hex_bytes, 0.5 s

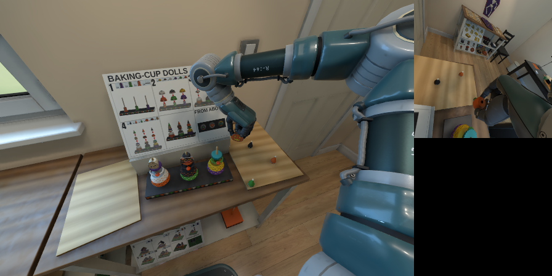R 107 310 350, 2 100 3, 95 0 -33, 13, tips 15 26 124, 15 64 126, 6 44 66, -10 41 59, -22 41 53. Base. Head -14 43. Camera 1282, 0 69 73, 100 0 0

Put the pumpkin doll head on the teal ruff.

7076618168247F93BBFFF7F680C800800800800800800800800800800800800800800800800800800
